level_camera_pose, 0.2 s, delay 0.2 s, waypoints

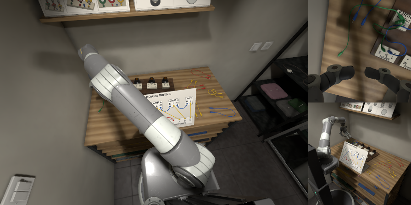R -370 674 600, -5 100 0, 92 5 38, 18, tips 0 -22 158, 30 122 159, 0 20 160, -30 122 159. Base. Head -9 55. Camera 876, 0 82 57, 100 0 0
R408668400495600500592505538018t500500500i500500500m500500500r500500500 B500500500 E500500

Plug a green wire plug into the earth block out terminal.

R389695384494598483595500468017i500503497m500499500r500503497 B500500501 E502500
